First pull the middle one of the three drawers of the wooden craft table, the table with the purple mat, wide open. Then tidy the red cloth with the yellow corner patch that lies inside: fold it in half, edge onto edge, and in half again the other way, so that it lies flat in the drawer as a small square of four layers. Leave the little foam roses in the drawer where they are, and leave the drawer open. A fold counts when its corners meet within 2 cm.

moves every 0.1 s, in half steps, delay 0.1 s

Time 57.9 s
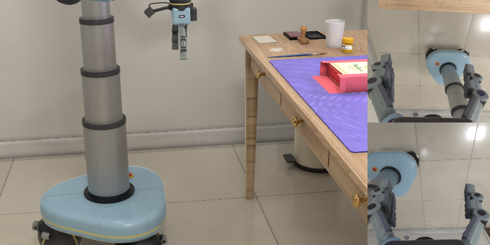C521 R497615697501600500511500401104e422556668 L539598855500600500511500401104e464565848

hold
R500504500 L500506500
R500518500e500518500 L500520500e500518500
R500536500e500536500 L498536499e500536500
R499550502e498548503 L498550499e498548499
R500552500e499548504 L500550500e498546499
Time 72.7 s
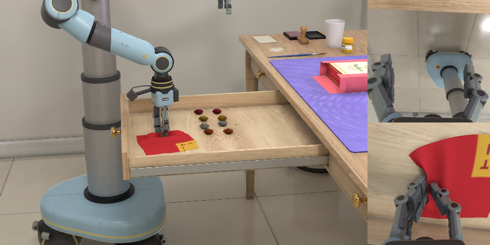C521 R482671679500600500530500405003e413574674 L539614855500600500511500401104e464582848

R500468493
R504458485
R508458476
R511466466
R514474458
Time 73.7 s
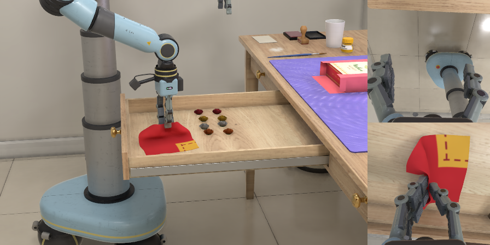C521 R486659667500600500530500405003e417562659 L539613855500600500511500401104e464581848

hold
hold
hold
hold
hold
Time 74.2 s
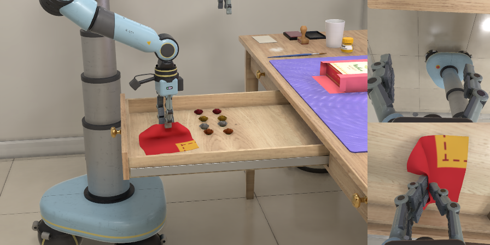C521 R486659667500600500530500405003e417562659 L539613855500600500511500401104e464581848

hold
hold
hold
hold
hold
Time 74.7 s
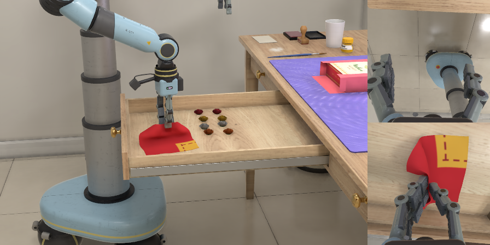C521 R486659667500600500530500405003e417562659 L539613855500600500511500401104e464581848

hold
R503514492
R507528480
R510536473
R513536470
R511530468
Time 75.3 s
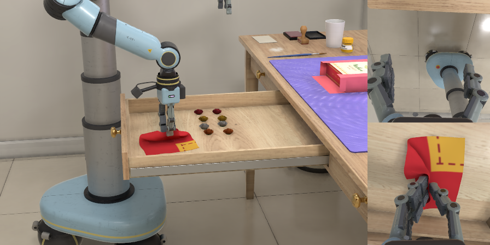C521 R488666662500600500530500405003e420567663 L539613855500600500511500401104e464581848

R510520473
R506510482
hold
hold
hold
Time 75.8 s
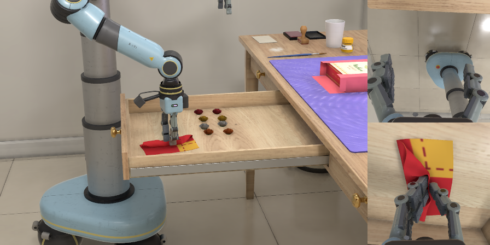C521 R489669658500600499530499405003e422569664 L539613855500600500511500401104e464581848

hold
hold
hold
hold
hold
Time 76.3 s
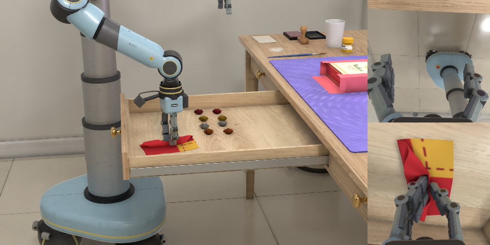C521 R489669658500600499530499405003e422569664 L539613855500600500511500401104e464581848

hold
R502498494500500500510
R504498485500500500516
R506500482
R507500480500500500506
R509500472
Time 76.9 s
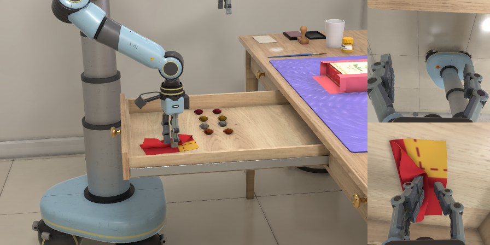C521 R490669655500600499530500405020e424568663 L539613855500600500511500401104e464581848

R511498466
R511492466
R510482470
R506462485500500500500
R504450501500504500503
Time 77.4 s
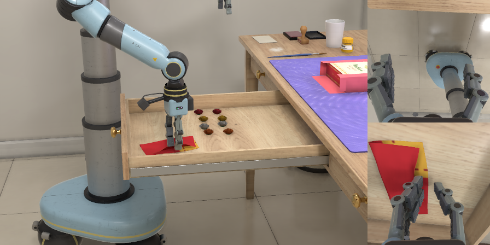C521 R493665647500600500530500405020e426564659 L539614855500600500511500401104e464581848

R506462509500516500503
R507482510500530500500
R509494512500536500500
R508496513500538500500
R508498516500538500500
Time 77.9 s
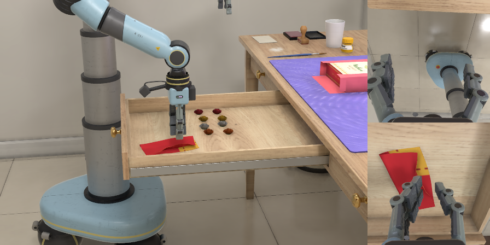C521 R495659650500600500506500400023e426562657 L539614855500600500511500401104e464581848

R510498517500538500503
R510500517500536500500
R510500517500536500500
R510500517500536500500
R510500517500538500503
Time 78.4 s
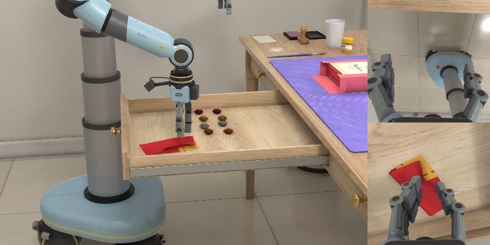C521 R497659654500600500473500404026e427564659 L539613855500600500511500401104e464581848

R508500516500538500500
R508500516500536500500
R510500517497536500500
R510500517497536500503
R510500517500538500500
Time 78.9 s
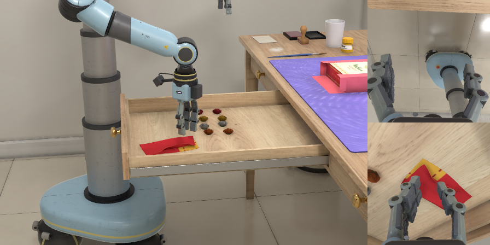C521 R500660659499600499442499418032e428568662 L539613855500600500511500401104e464581848

R510500517500538500500
R510500517500536500500
R510500517500536500503
R510500517500536500500
R510500517500536500500
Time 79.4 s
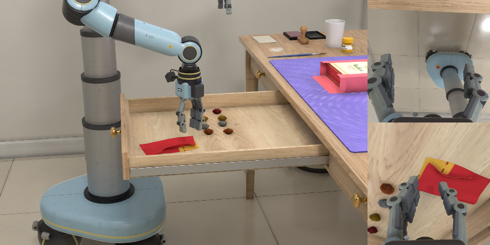C521 R502660663499600500418499442035e429571665 L539613855500600500511500401104e464581848

R510500517498536499500
R508500516498536499500
R508500513500530500500
R506500509500524500503
R502500507
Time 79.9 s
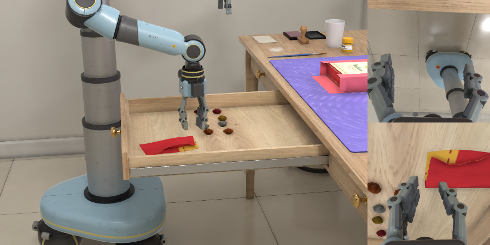C521 R504660667499600499405499468036e431573668 L539613855500600500511500401104e464581848

R500498503500504500500
hold
hold
R500500500
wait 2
R499512492
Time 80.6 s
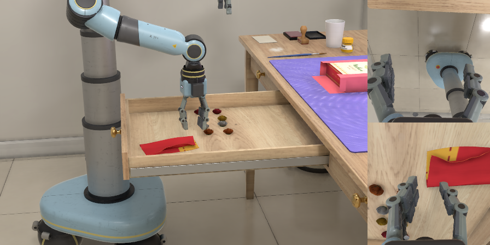C521 R505660667499600499405499470038e431573668 L539613855500600500511500401104e464581848

R498524483500502500500
R498532479500504500500
R500534477500504500500
R499532484
R499528492
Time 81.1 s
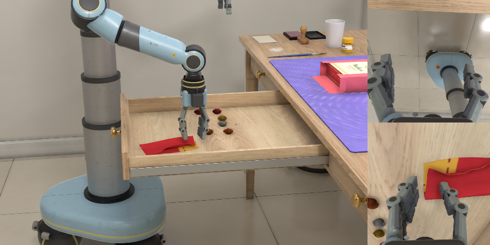C521 R504668662499600500404499472038e434576671 L539613855500600500511500401104e464581848

R498524499
R500520500
R499512502
hold
hold
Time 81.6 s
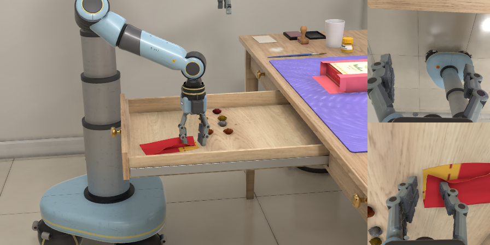C521 R504671662499600499404499472038e435577673 L539613856500600499511499401104e464581848

R496510499501500498492
R491510498501500498485
R488510496500500500500
R488510496500500500483
R488510496
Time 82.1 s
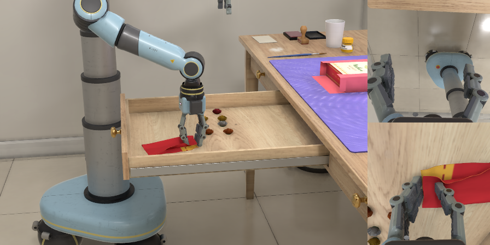C521 R503671661499600499404499472017e434577672 L539614856500600500511500401104e464581848

R487510498500500500491
R485510496
R485510496500500500495
R484508495500500503495
R484508495
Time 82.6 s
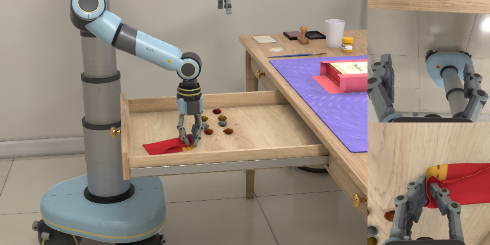C521 R501671661500600500404499472004e432576671 L539614856500600499511499401104e464581848

hold
R491506498
R493502500
R494496498
R494484498
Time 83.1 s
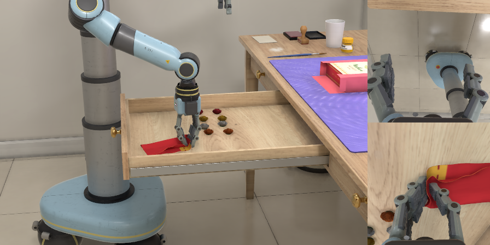C521 R500671661499600500404499472004e431575671 L539614855500600500511500401104e464582848

R491468498
R488458496
R482454494
R470460490
R461468488500500500490
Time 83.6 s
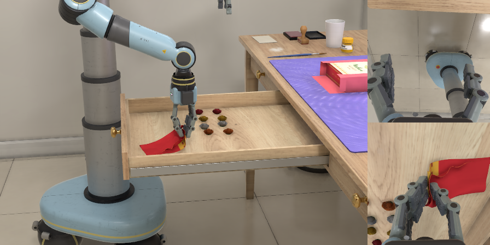C521 R496661659499600499404499472003e425567662 L539613856500600500511500401104e464581848

R463478490
R469484492
R482490494
hold
hold
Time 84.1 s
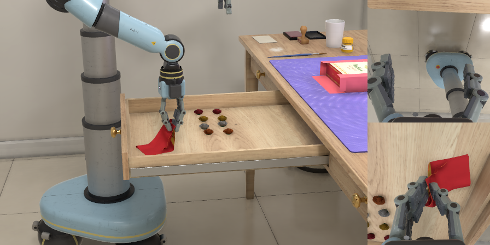C521 R489657657499600499404499472003e422559656 L539613856500600500511500401104e464581848

hold
hold
hold
hold
hold
hold
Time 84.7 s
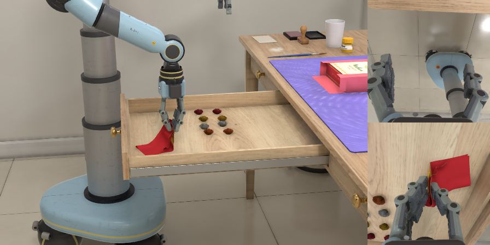C521 R489657657499600499404499472003e422559656 L539613855500600500511500401104e464581848

hold
hold
hold
hold
R482504497500496500500
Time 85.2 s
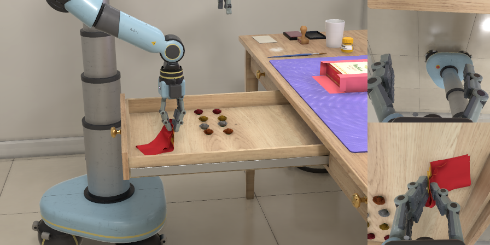C521 R489657658499600499404499472003e422559656 L539613855500600500511500401104e464581848

R466508492500488500500
R452512487501482498500
R448516486501482498500
R454526488500488500500
R467534490499494502500
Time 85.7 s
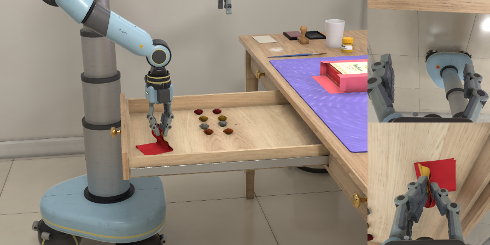C521 R478662655499600500408499460003e416555654 L539613855500600500511500401104e464581848

R480534493
R488530496500498500500
R494518498
hold
hold
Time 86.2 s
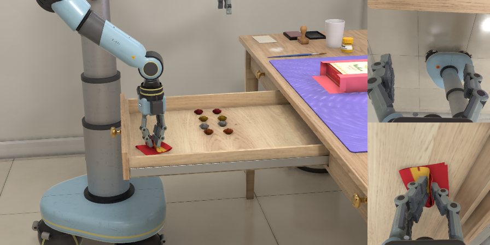C521 R476668654499600500409499459003e415560658 L539613855500600500511500401104e464581848

R500500500
hold
hold
hold
hold
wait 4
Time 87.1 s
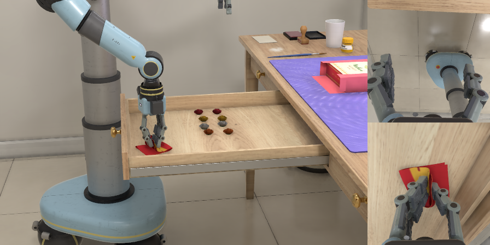C521 R476668654499600500409499459003e415560658 L539613855500600500511500401104e464581848

R494498498500500500510
R489498494500500500514
R482492491
R477486490
R482474491
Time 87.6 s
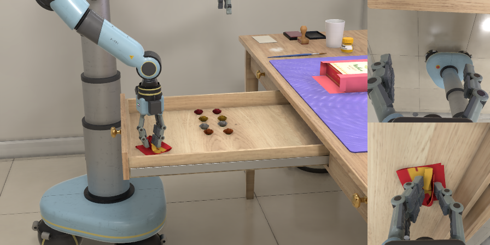C521 R473667652499600499409499459017e413556655 L539614855500600500511500401104e464581848

R488464493
R492462497
R496468499
R500482500
hold
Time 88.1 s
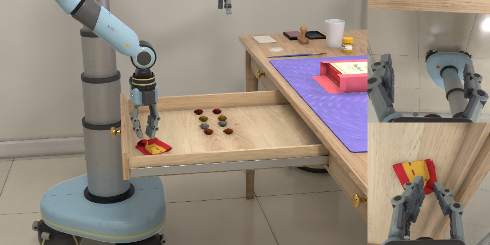C521 R470659651499600499409499459017e415544648 L539613856500600500511500401104e464581848

hold
hold
R513504512496500505494
R526510522496500509489
R537516530495500514500
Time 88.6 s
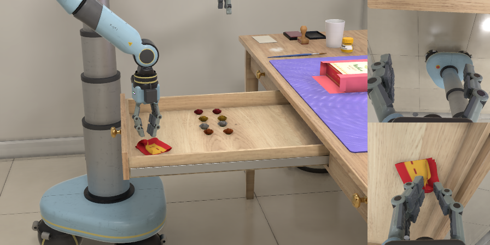C521 R473660653496600498409495459011e415550651 L539613855500600500511500401104e464581848

R536524529494500515500
R526534522
R512542511498500503500
R502542504
R500536503500500500508
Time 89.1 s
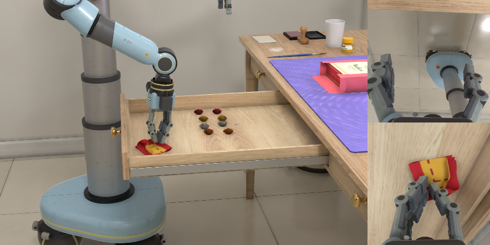C521 R479669658489599495410488459003e419567664 L539613855500600500511500401104e464581848

R496520499500500497500
R490506497501500496515
R486504495503500492500
R485504494504502491512
R485504494503502492500
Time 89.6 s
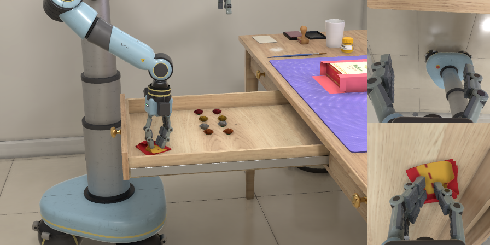C521 R477671657494600497409493459025e417566663 L539614856500600500511500401104e464581848

R485504494503500492511
R485504494502500494500
R488504493504500495503
R491506496502500497500
R492506497
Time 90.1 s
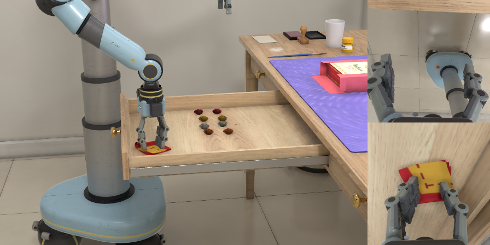C521 R475671656499600500409499459039e414562660 L539614856500600500511500401104e464581848

R494504498501500498500
hold
hold
hold
hold
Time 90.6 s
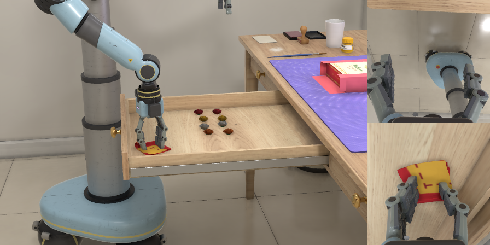C521 R474670656501600500409501459039e413561660 L539614856500600500511500401104e464581848

R497484498
R498464499499500502506
R507444500496500499500
R518432503492500497524
R532422504489500494500
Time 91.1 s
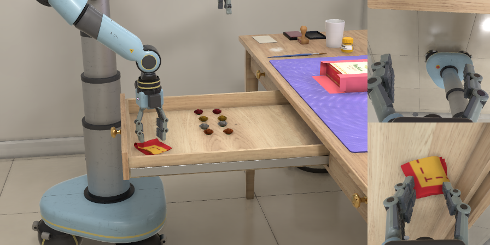C521 R475660656502600497409500459053e414551652 L539613855500600500511500401104e464581848

R544416505486500492529
R547416508483500490500
R544420508483500490515
R535436506489500492500
R526454505492500494500
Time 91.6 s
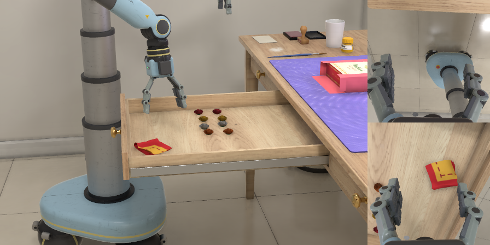C521 R486640657510598484409502459090e427530641 L539613856500600500511500401104e464581848

R515476504
hold
hold
hold
R496504499500490503497
R493510500500480503492
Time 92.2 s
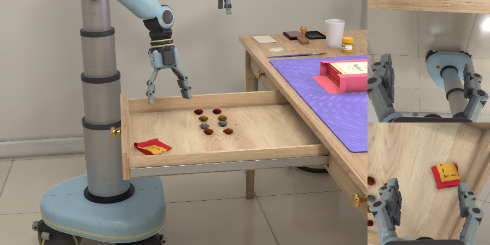C521 R488637658511598482409502458090e431527640 L539613855500600500511500401104e464581848

R491514498502470504500
R490516497501466506494
R490516497501464506500
R488516499501462506495
R488516499502462504500
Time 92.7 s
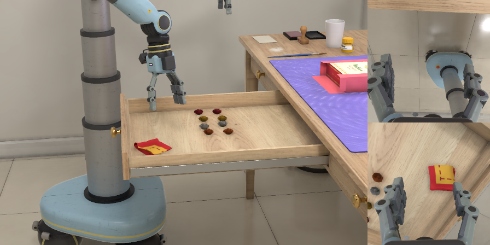C521 R485641657511598486425499434075e427530640 L539613855500600500511500401104e464581848

R488518499502462504495
R488518496501464506500
R490516497501464506495
R488516499501462506500
R488516499501462506495
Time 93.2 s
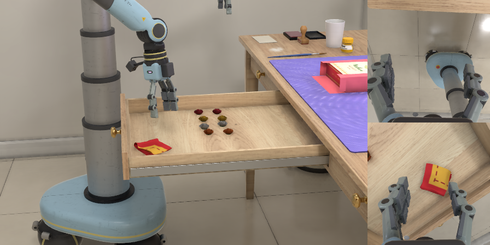C521 R483646656510599491451497413062e423534642 L539613855500600500511500401104e464581848

R487518498501464506500
R488518496501464506496
R488516499502462504500
R490516497502462504495
R488516499501462506500
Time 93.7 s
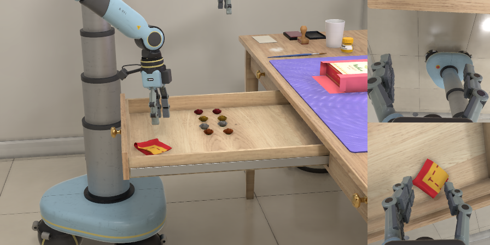C521 R480651656508600495484496401051e419538644 L539613855500600500511500401104e464581848

R490518497501462506495
R487518498501464506500
R488516496501464506495
R488516499501462506500
R488516499501462506495
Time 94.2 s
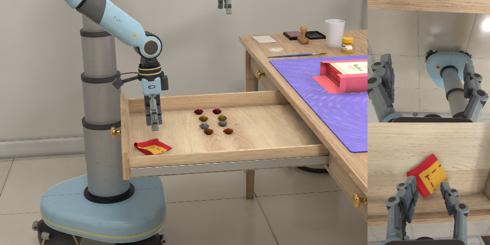C521 R477655655504600498518497402038e416544647 L539613855500600500511500401104e464581848

R488516499502464504500
R488516496502464504497
R490514497501470506500
R494510498499476504500
R496506499
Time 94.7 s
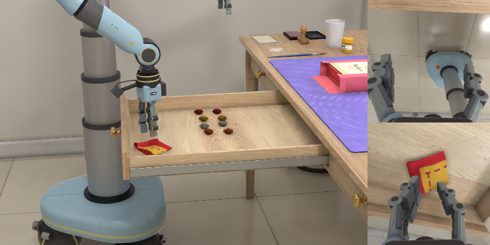C521 R474659654500600500547500412030e415549650 L539613855500600500511500401104e464581848

R497502500500496500500
hold
hold
R494508501498496499484
R487518500495490496477
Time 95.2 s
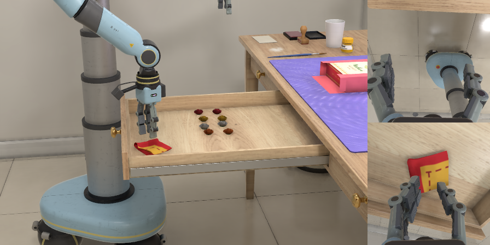C521 R473661654500600499551499414028e414550651 L539613855500600500511500401104e464581848

R486528499494490495500
R488530499495492496500
R494532501497496498500
R498528503498502499500
R497518508498512499500
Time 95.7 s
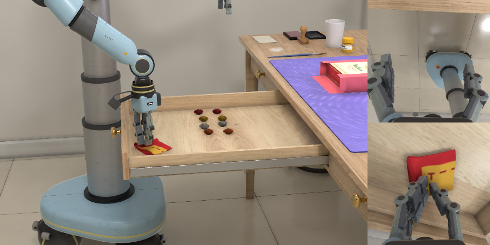C521 R471668655503600496555495417003e410557657 L539613855500600500511500401104e464581848

R494504511500522500500
R496492512500524500500
R498482509500520500506
R503470502502508501500
R508462496503498502517
